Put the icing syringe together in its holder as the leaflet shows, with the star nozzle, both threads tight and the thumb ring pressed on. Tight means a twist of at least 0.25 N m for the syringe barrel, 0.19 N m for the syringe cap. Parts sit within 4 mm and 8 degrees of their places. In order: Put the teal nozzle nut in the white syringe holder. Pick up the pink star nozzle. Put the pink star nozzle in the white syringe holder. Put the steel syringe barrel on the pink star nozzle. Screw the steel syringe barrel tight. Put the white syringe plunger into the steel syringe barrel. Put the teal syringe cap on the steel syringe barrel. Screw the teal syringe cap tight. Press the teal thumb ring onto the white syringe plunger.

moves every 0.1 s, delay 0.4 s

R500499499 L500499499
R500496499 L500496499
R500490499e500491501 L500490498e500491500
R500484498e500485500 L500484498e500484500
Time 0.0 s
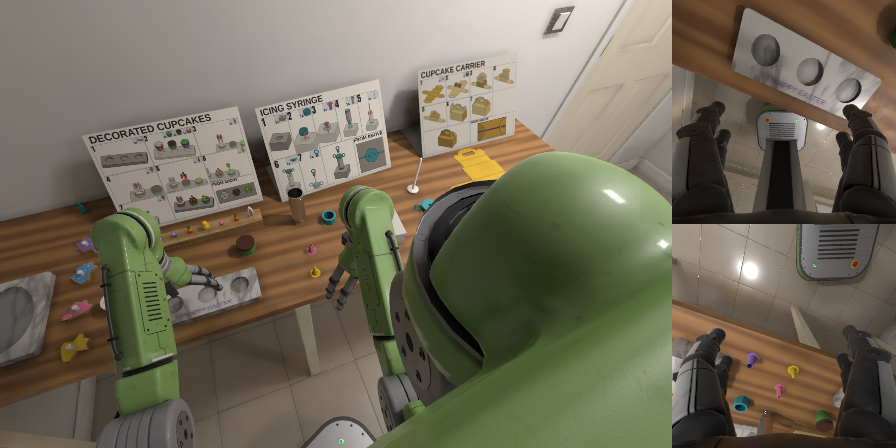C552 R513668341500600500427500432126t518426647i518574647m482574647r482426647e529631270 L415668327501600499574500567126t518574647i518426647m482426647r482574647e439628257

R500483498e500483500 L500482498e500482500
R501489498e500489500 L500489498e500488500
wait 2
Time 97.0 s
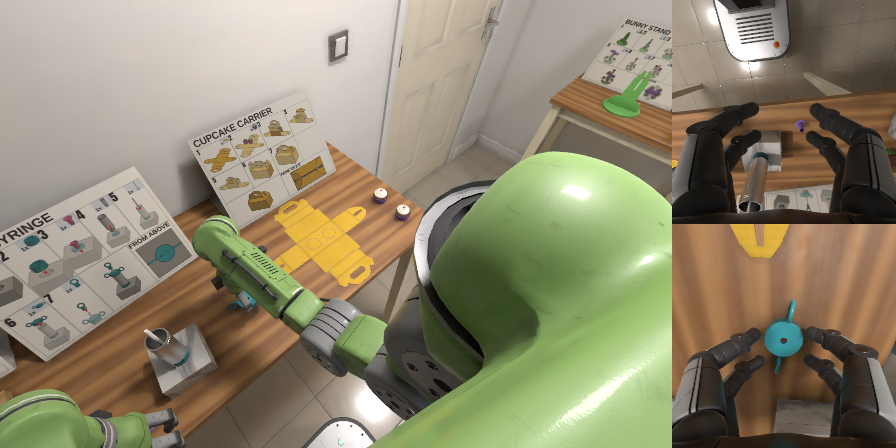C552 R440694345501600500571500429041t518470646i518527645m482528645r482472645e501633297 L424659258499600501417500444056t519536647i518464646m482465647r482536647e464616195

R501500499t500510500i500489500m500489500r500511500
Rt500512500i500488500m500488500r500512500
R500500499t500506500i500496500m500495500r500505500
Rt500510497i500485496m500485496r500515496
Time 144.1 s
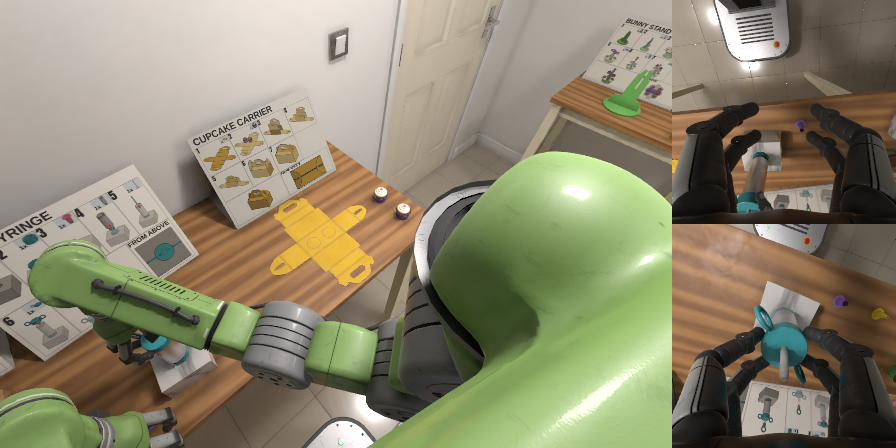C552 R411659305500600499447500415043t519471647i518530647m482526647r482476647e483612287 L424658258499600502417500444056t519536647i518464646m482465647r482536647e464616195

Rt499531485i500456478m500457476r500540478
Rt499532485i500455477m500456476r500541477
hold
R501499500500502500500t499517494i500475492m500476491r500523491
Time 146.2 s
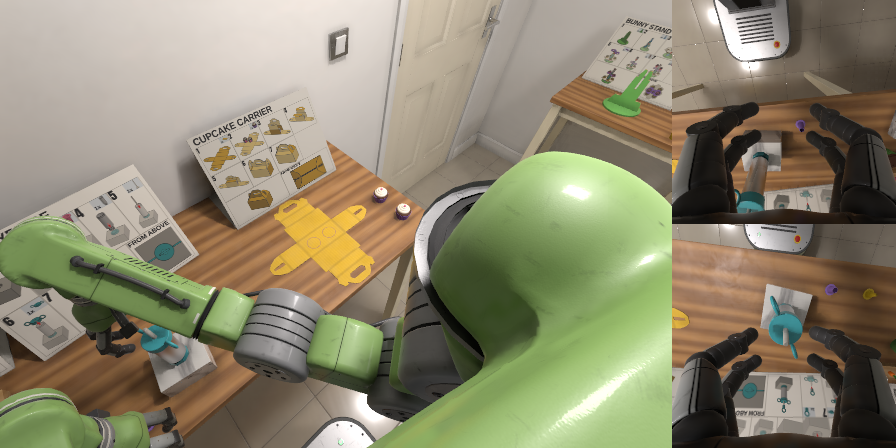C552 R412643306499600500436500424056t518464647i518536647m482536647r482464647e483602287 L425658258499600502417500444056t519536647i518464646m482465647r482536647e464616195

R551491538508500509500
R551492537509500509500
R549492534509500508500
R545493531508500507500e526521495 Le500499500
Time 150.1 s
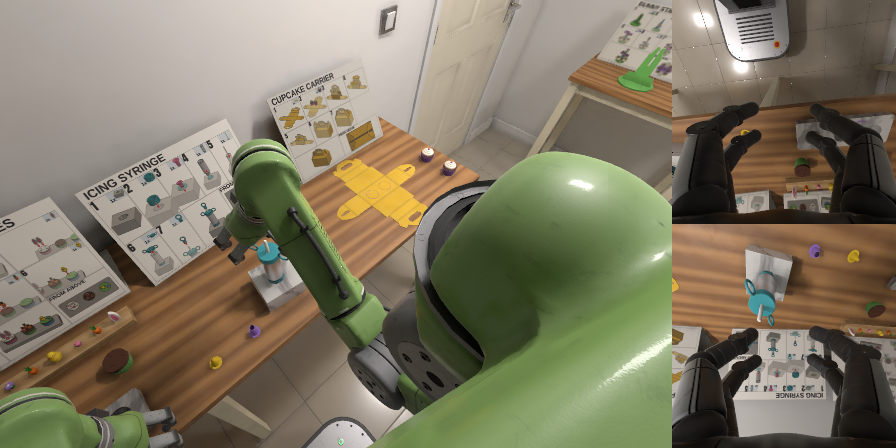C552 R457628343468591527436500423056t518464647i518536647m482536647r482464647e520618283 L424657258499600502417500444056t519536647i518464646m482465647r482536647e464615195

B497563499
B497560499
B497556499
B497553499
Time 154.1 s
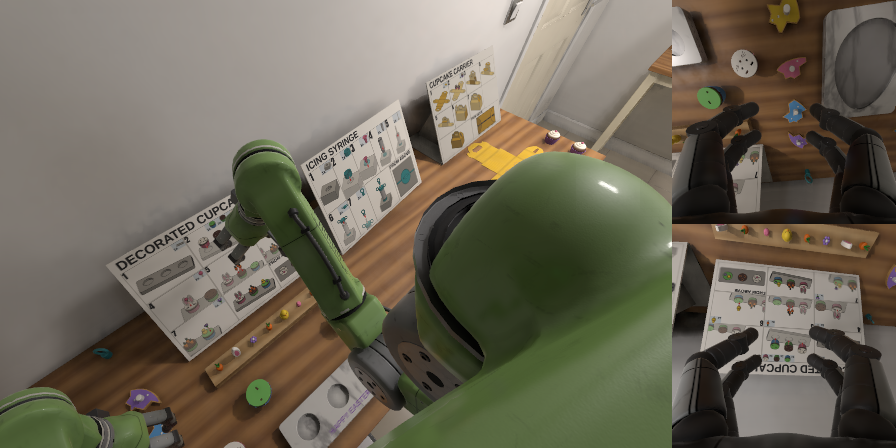C552 R457628343467591527436500423056t518464647i518536647m482536647r482464647e519618284 L424657258499600501417500444056t519536647i518464646m482465647r482536647e463615196

L494502505500498500500t500498500i500502500m500502500r500498500
Re500499500 L484505512500497500500t500499500e490510519
L472509522500494500500t500490499i500514498m500514498r500486498
L463511531500492500500t500498500i500502500m500502500r500498500
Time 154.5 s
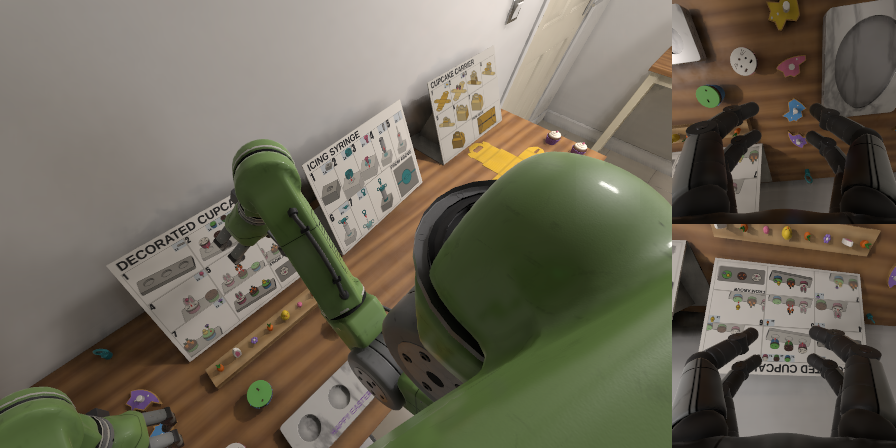C552 R457628343468591527436500423056t518464647i518536647m482536647r482464647e520618283 L424657258499600501417500444056t519536647i518464646m482465647r482536647e464615195

L457512536500491500500t500494499i500508499m500509499r500492499
L454512538501491501500t500501501i500497501m500497501r500503501
L453512538501491501500
L455512537501491501500
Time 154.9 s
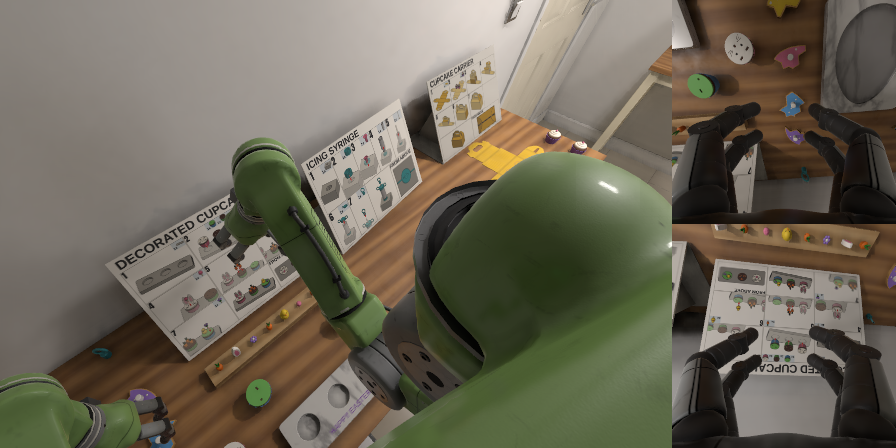C552 R457627343467591527436500423056t518464647i518536647m482536647r482464647e519617284 L418659263499600501420500440048t519532646i518468646m482469646r482531646e459617203

L455513536501490502500
L455515537502490502500m500499500
L454516537502490502500
L454516536502491502500
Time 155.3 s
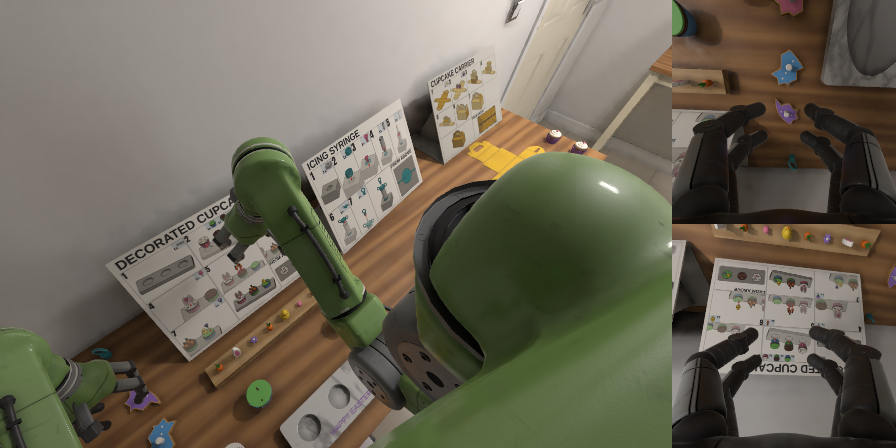C552 R457627343467591527436500423056t518464647i518536647m482536647r482464647e520617283 L399664278500600500428500430044t519530647i518471646m482471647r482529646e446618220

L459517531501492502500
L468518524501494502500
L483521513502496502500
L495521504
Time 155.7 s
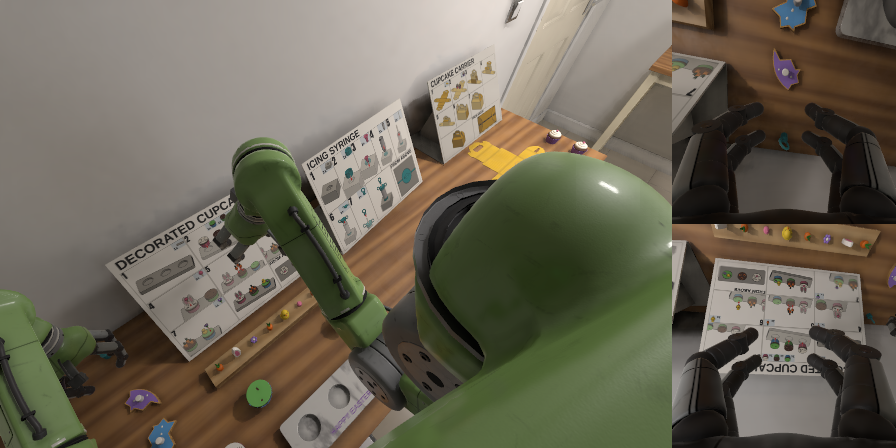C552 R457627343467591527436500423056t518464647i518536647m482536647r482464647e520617283 L380671293500600500439500421045t519531647i518469647m482470647r482530647e430617237

L501514499
hold
hold
L501500500500500500500
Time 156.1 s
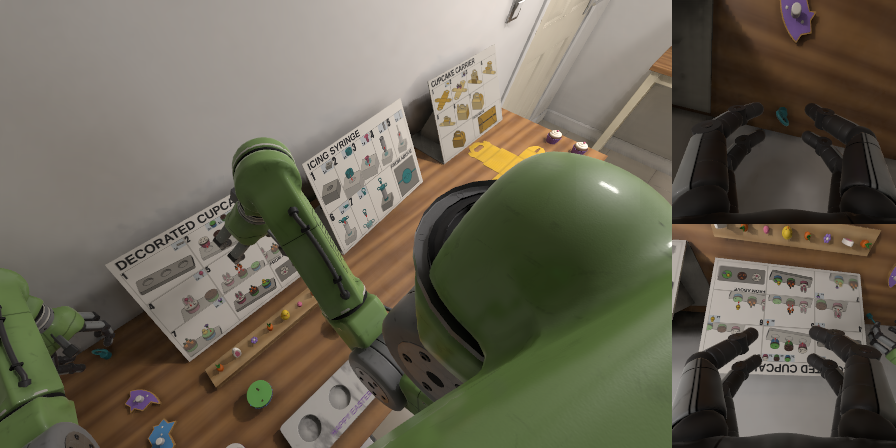C552 R458627343468591527436500423056t518464647i518536647m482536647r482464647e521617282 L367678303500600500446500416045t519531647i518469647m482469647r482530647e419613247

hold
hold
hold
hold
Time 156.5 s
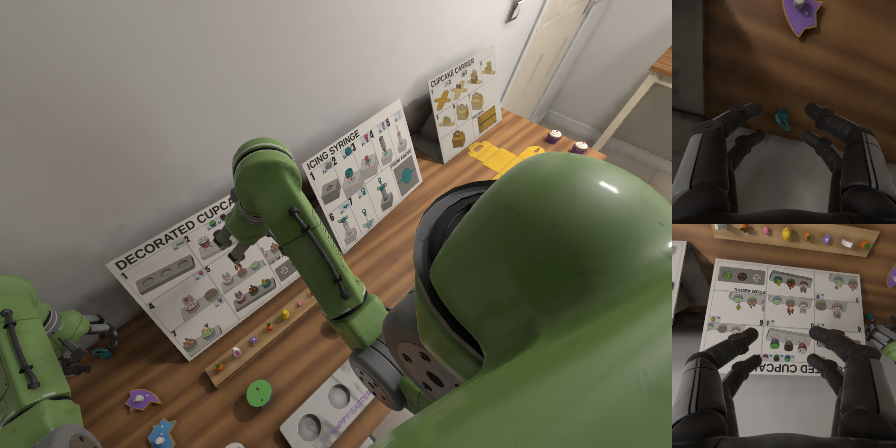C552 R457627343467591527436500423056t518464647i518536647m482536647r482464647e520617283 L366682304499600501446500416045t519531647i518469647m482469647r482530647e419615247

L501506499t500496500i500503500m500503500r500497500e499495502
L501513500t500497499m500503499
L501516501t500493498i500508498m500509498r500491498
L501517501t500498500i500503500m500503500r500497500
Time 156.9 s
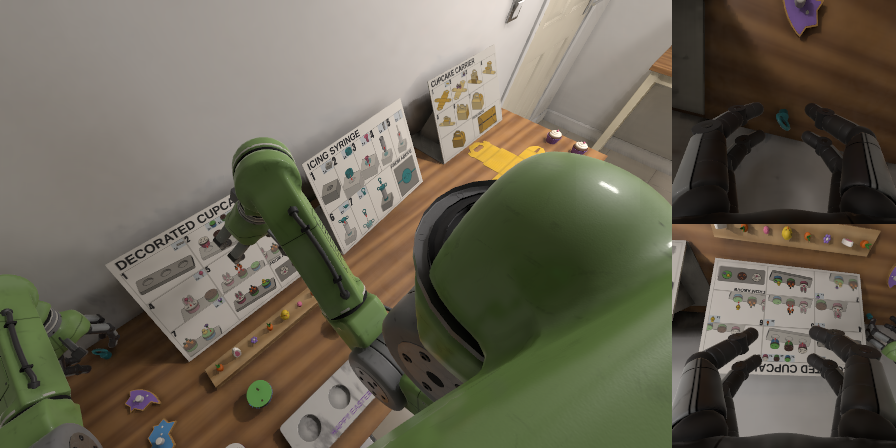C552 R458627343467591527436500423056t518464647i518536647m482536647r482464647e521617283 L366682304499600501446500416045t519531647i518469647m482469647r482530647e419615247

L501517501t500497500i500504500m500503500r500496500
L502518499t500501501i500499501m500499501r500502501
L502516499
L501512499
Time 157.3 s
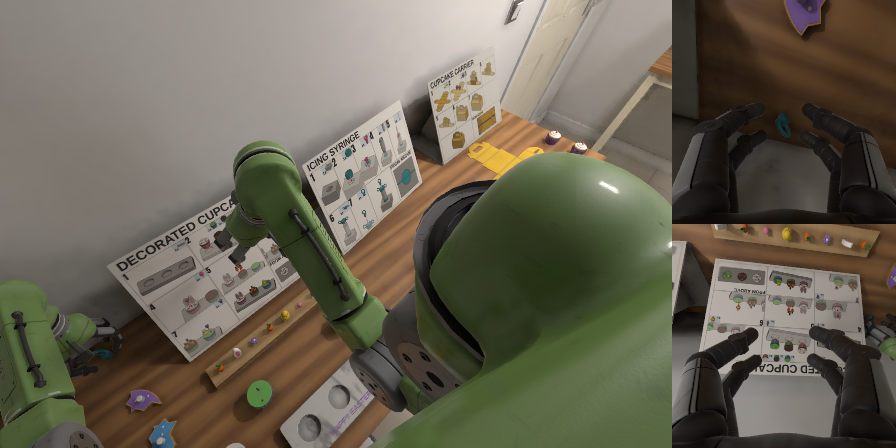C552 R457628343467591527436500423056t518464647i518536647m482536647r482464647e521618283 L366688304499600501446500416037t519526646i518473646m482473646r482526646e418616248

L501507499
Lt500497500i500503500m500503500r500497500
L500500500t500494500i500505500m500505500r500495500
L500501500m500505500r500495500
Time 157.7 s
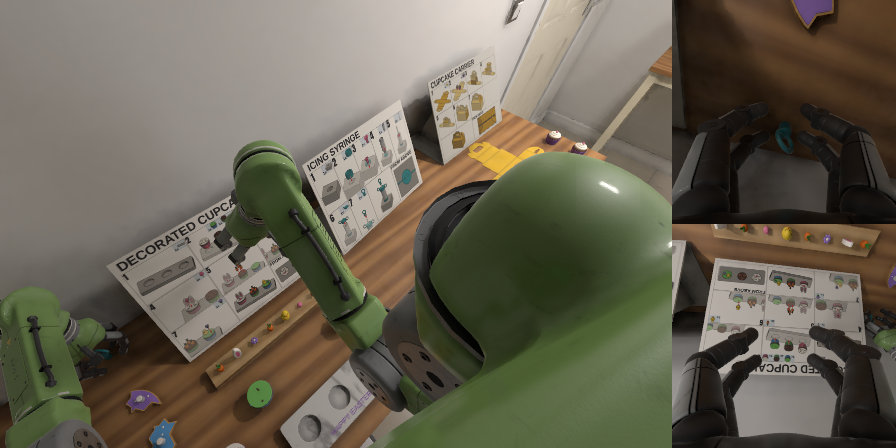C552 R458628343467591527436500423056t518464647i518536647m482536647r482464647e521618283 L367695304499600501446500416034t519525647i518475646m482475646r482525647e418617248

Lt500494500i500505500m500505500r500495500
Lt500494500i500505500m500505500r500495500
Lt500495500i500505500m500505500r500495500
Lt500494500i500505500m500505500r500495500
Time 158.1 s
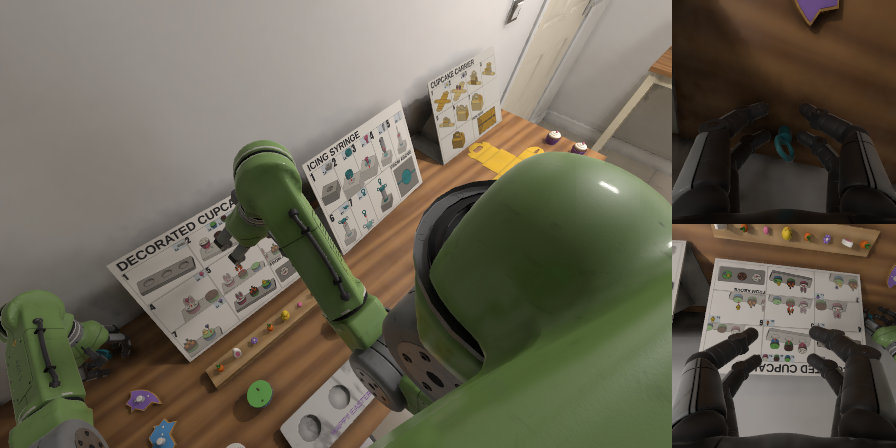C552 R457628343467591527436500423056t518464647i518536647m482536647r482464647e521618283 L367698304499600501446500416030t519522647i518477647m482477647r482523647e418618249

Lt500495500i500505500m500505500r500495500
Lt500495500i500505500m500501500r500499500
Lt500495500i500505500
Lt500495500i500505500m500500499
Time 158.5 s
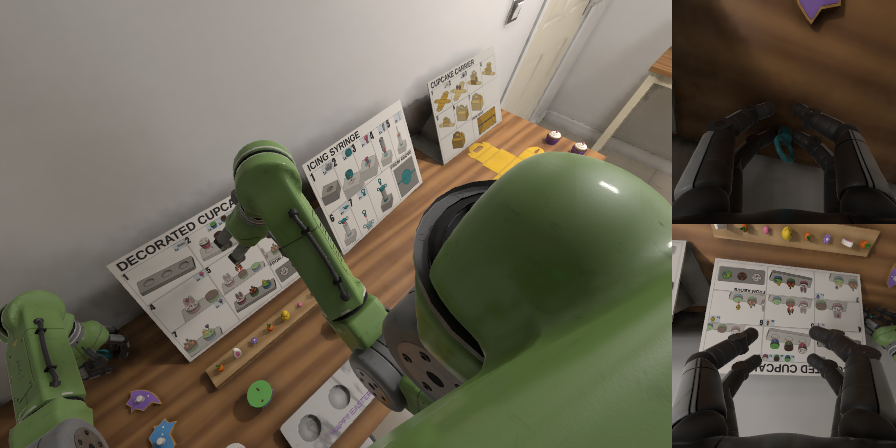C552 R457628343467591527436500423056t518464647i518536647m482536647r482464647e521618283 L367698305499600501446500416016t519515647i518483647m482483647r482517647e418618249

Lt500496500i500505500
Li500505500
Lt499498499i500502499m500502499r500497499
Lt499495497i500506497m500507498r500492497
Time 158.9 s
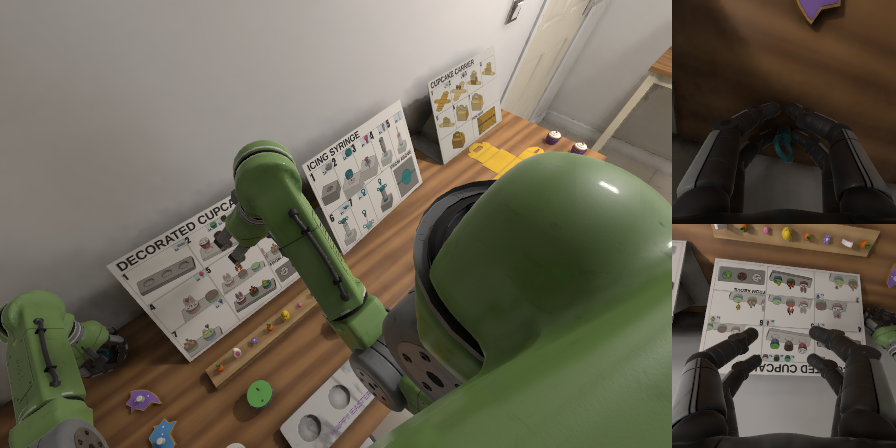C552 R457628343467591527436500423056t518464647i518536647m482536647r482464647e521618283 L367698305499600501446500416004t519508647i518488647m482484647r482516647e418618249

Lt500492496i500511494m500512496r500487495
Lt500491496i500513494m500514495r500486495
Lr500486495
L501494500t500492496
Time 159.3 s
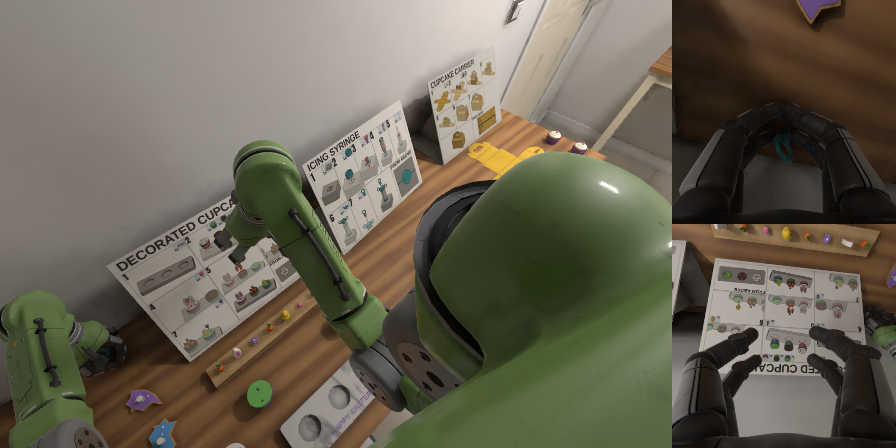C552 R457628343467591527436500423056t518464647i518536647m482536647r482464647e521618283 L367698305499600501446500416000t519505647i518492647m482484646r482516647e418618249

L500485500
L500472500
L501461499
L505452496500502501500
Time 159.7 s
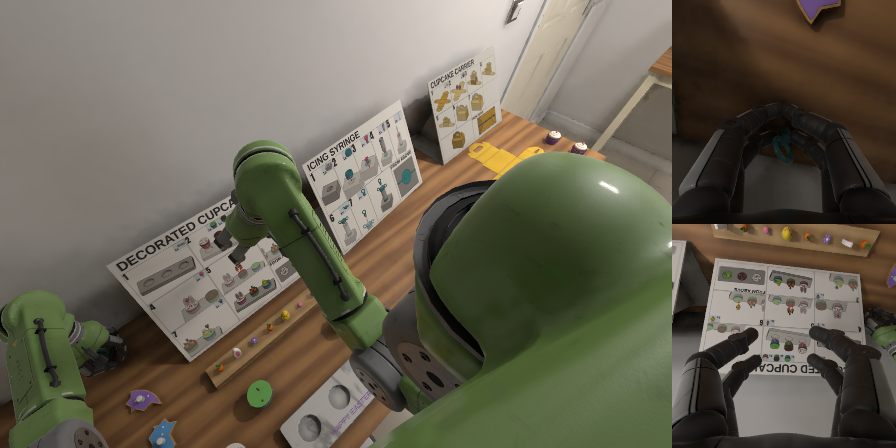C552 R457628343467591527436500423056t518464647i518536647m482536647r482464647e521618283 L367698305499600501446500416000t518504646i518493646m482485646r482514646e418618249

L511447493501504503500
L520447487504506505500
Re499499501 L527448480506509508500e531508470
L532450476507512509500e534509466
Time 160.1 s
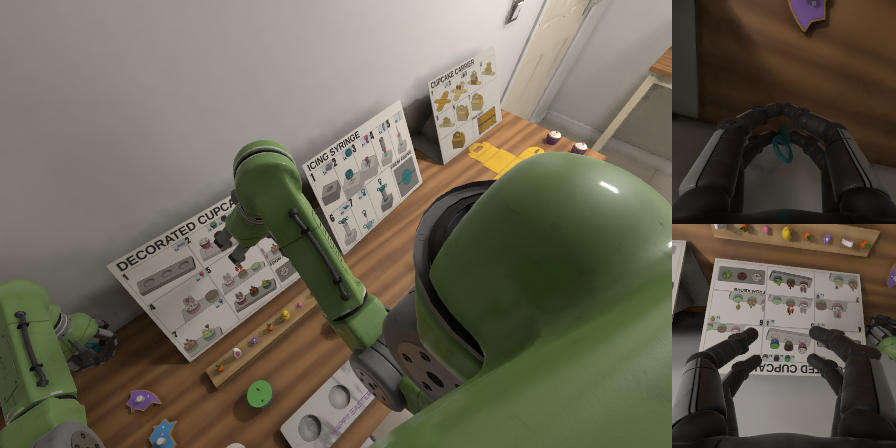C552 R458628343467591527436500423056t518464647i518536647m482536647r482464647e521618283 L367685305498600502446500416000t518504646i518493646m482485646r482514646e419616248

L533451476507513509500e532506467
L532452477508512508500
L530453478508512508500
L528454479508512507500
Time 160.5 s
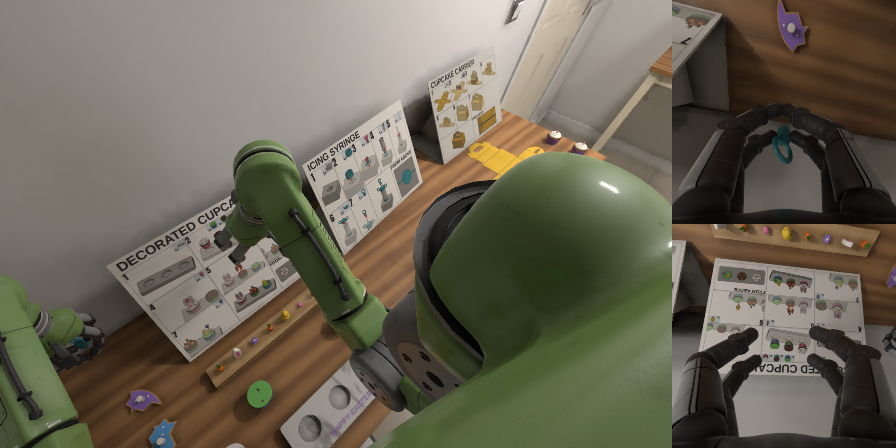C552 R458628343468591527436500423056t518464647i518536647m482536647r482464647e521618282 L373666300490599508439500421000t518504646i518493646m482485646r482514646e429616238

L527456481508512507500
L523463484507509505500
L518473488504507503500
L511485493502504501500
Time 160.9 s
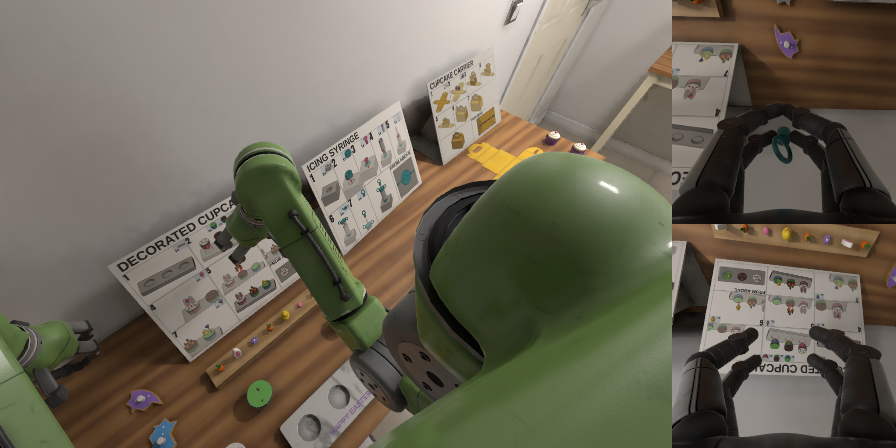C552 R457629343467591527436500423056t518464647i518536647m482536647r482464647e520618283 L387644291478594525425500434000t518504646i518493646m482485646r482514646e442619225

hold
L501499499
L500500500500500500500
L501500499
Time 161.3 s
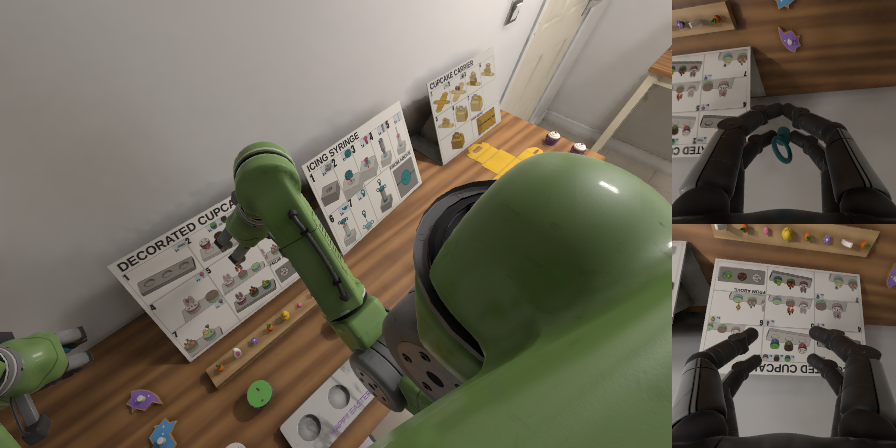C552 R457629343467591527436500423056t518464647i518536647m482536647r482464647e520618283 L394631286475590535418499443000t518504646i518493646m482485646r482514646e449617216

hold
hold
hold
hold
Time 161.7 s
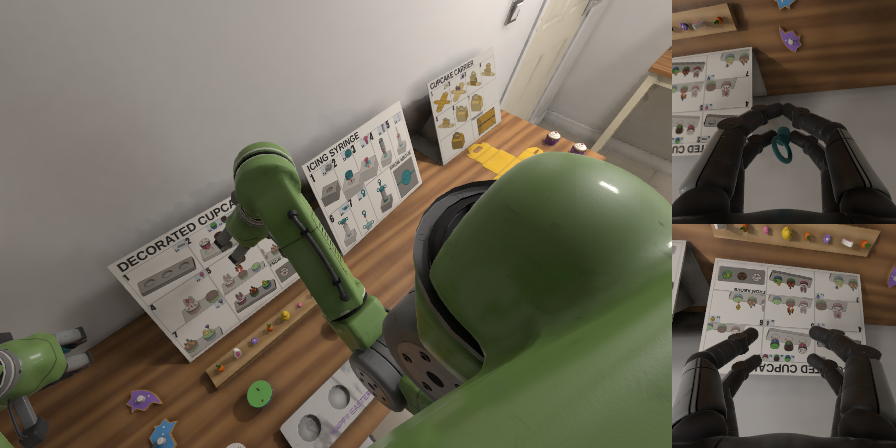C552 R457629343467591527436500423056t518464647i518536647m482536647r482464647e521618283 L396629286475590536417500444000t518504646i518493646m482485646r482514646e450617215

B499500500
B493498499
L501499499 B481494499
B467490498
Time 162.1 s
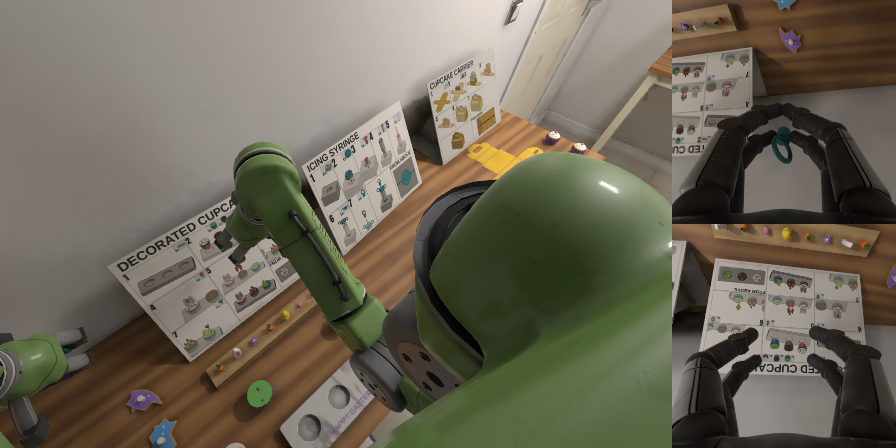C552 R457629343467591527436500423056t518464647i518536647m482536647r482464647e520618283 L396629285475590536417500444000t518504646i518493646m482485646r482514646e450617215

B456487497
B447484496
B440482495
B437482495
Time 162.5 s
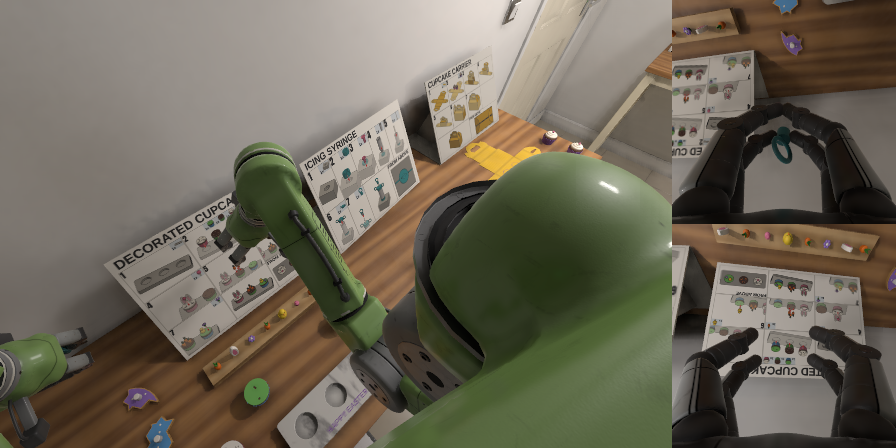C552 R459629342468591526436500423056t518464647i518536647m482536647r482464647e522618282 L397630285476590536417500444000t518504646i518493646m482485646r482514646e452616214

B438482495
B441483496
B448484496
B456487497
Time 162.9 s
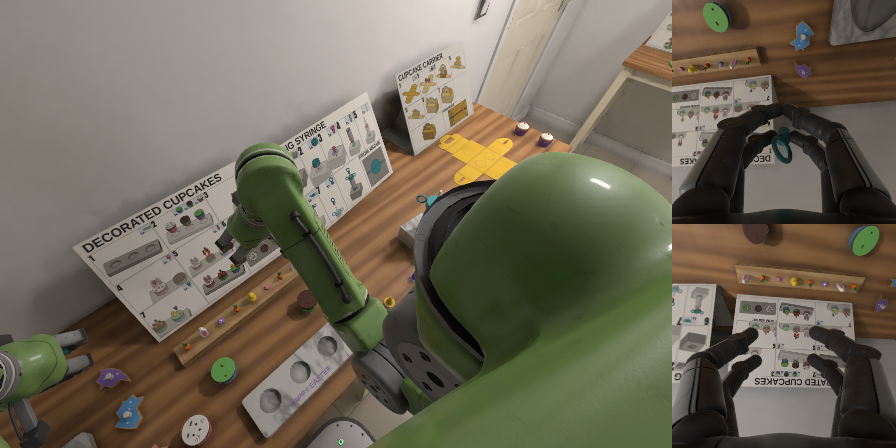C552 R458628343467591527436500423056t518464647i518536647m482536647r482464647e521618282 L396629285475590536417500444000t518504646i518493646m482485646r482514646e451617214

B466490497
B478494498
hold
B499499500
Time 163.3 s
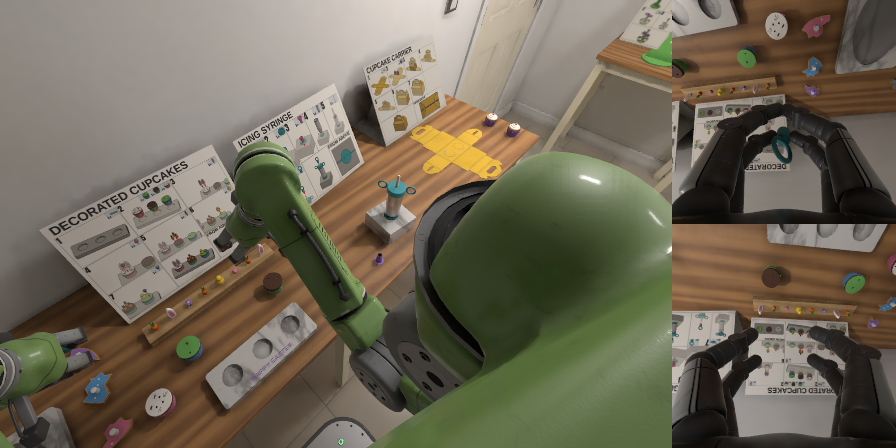C551 R457628344467591527436500423056t518464647i518536647m482536647r482464647e517618285 L395629286475590536417499444000t518504646i518493646m482485646r482514646e447617217

B501498500
B501496499
B501495498
B500493498
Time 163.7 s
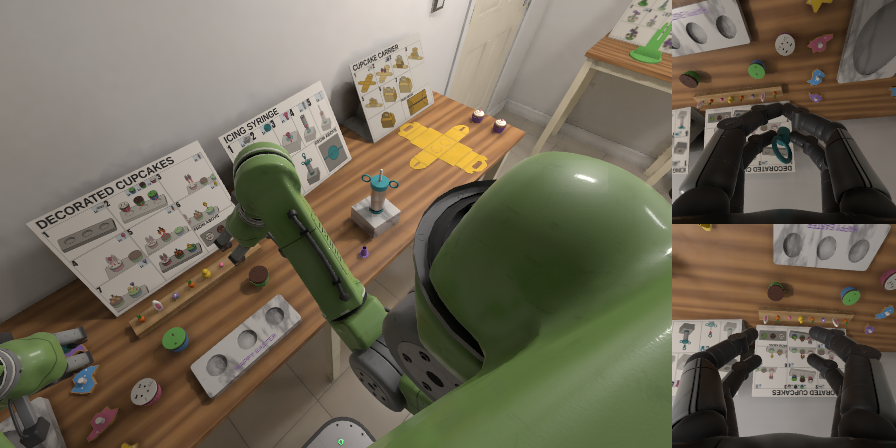C551 R456628344467590527436500423056t518464647i518536647m482536647r482464647e518618284 L395629286475590536417499444000t518504646i518493646m482485646r482514646e448617216

B500492498
B500491497
B500491497
B501490497
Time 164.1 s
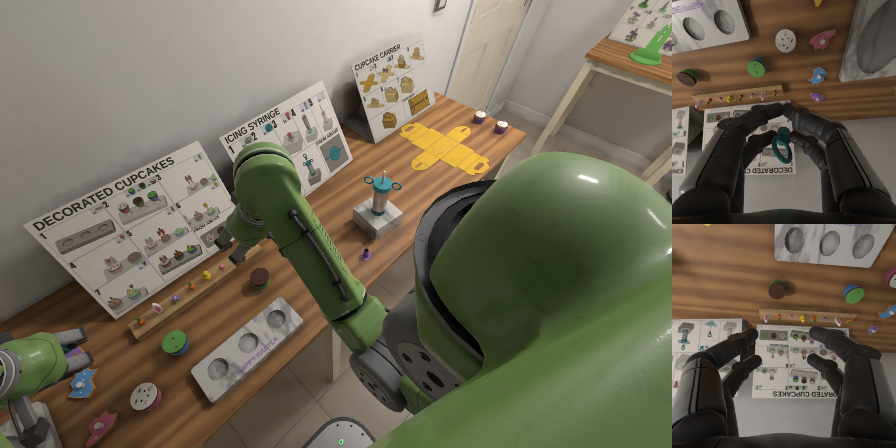C552 R458629343468591527436500423056t518464647i518536647m482536647r482464647e521618282 L396630285476590536417500444000t518504646i518493646m482485646r482514646e451617214

B501490497
B501489496
B501489497
B501489497
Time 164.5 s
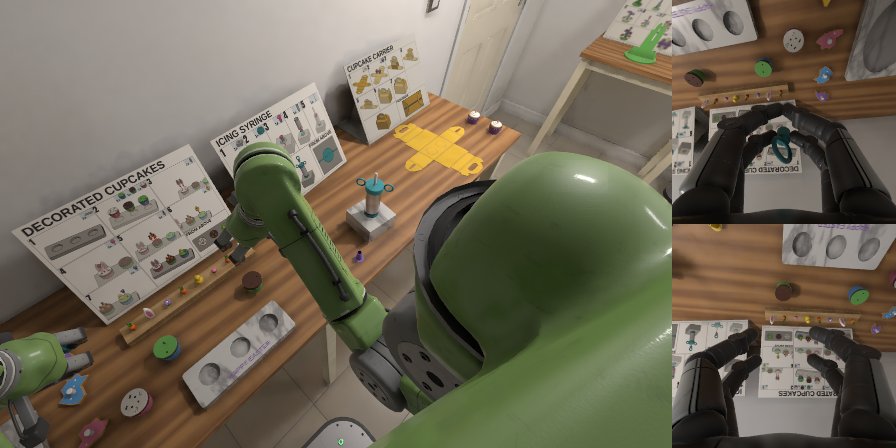C552 R457629343467591527436500423056t518464647i518536647m482536647r482464647e520618283 L395629286475590536417500444000t518504646i518493646m482485646r482514646e449617215

B500490497
B500491497
B501491497
B501492497
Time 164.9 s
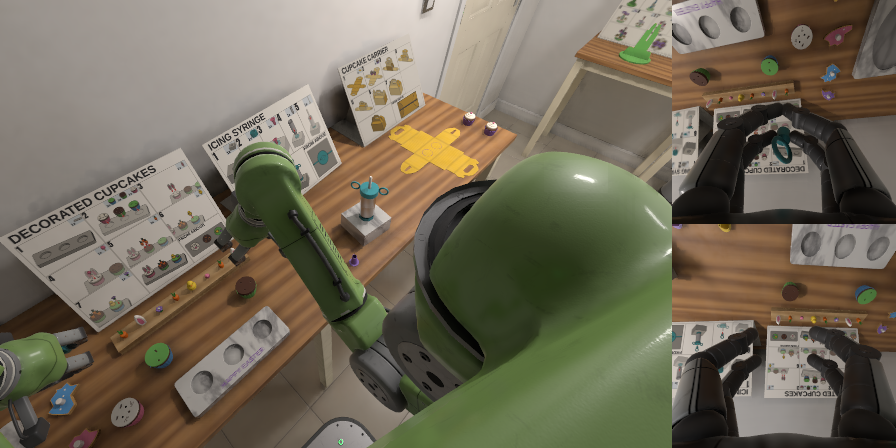C552 R457629343467591527436500423056t518464647i518536647m482536647r482464647e520618282 L396629285475590536417500444000t518504646i518493646m482485646r482514646e450617214

B500494498
B500495499
B500496499
hold
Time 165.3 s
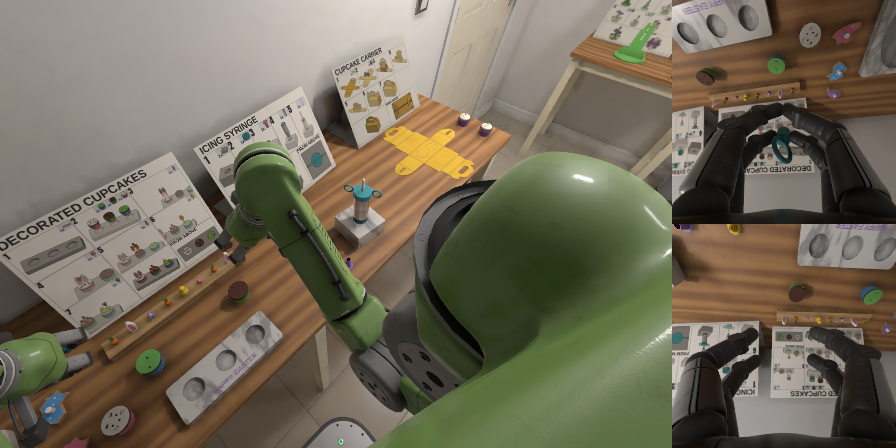C552 R457629343467591527436500423056t518464647i518536647m482536647r482464647e520618283 L396629286475590536417500444000t518504646i518493646m482485646r482514646e450617215

B500498499
B501493498
B501484495
B502474492
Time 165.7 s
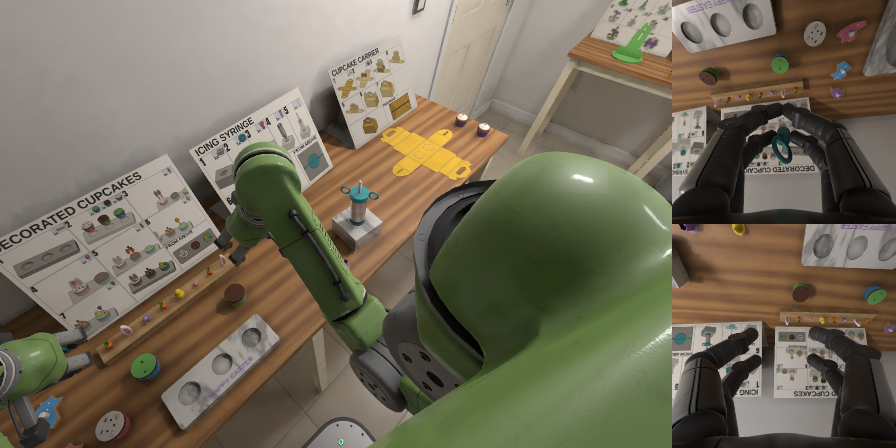C552 R457629343467591527436500423056t518464647i518536647m482536647r482464647e520618283 L396629285475590536417500444000t518504646i518493646m482485646r482514646e450617215

B502464489
B503455486
B503448484
B503444483
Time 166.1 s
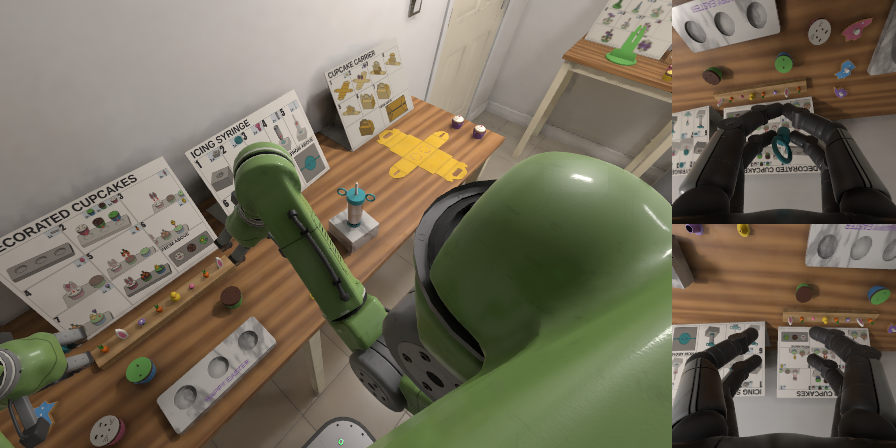C551 R458629344468591527436501423056t518464647i518536647m482536647r482464647e521618284 L396630286476590537417500444000t518504646i518493646m482485646r482514646e451617216

B503440482
B503438480
B503438480
B503440481
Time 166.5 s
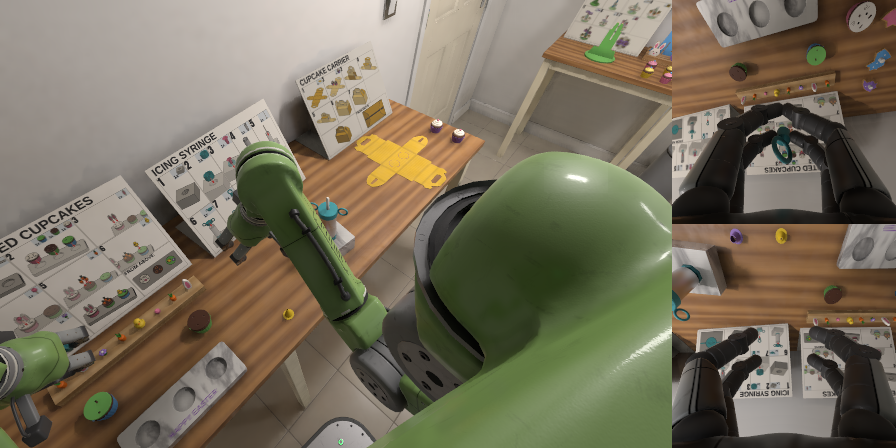C552 R458629344467591527436500423056t518464647i518536647m482536647r482464647e518618281 L396629286475590536417500444000t518504646i518493646m482485646r482514646e448617213

B503442482
B503447484
B502455486
B502463489
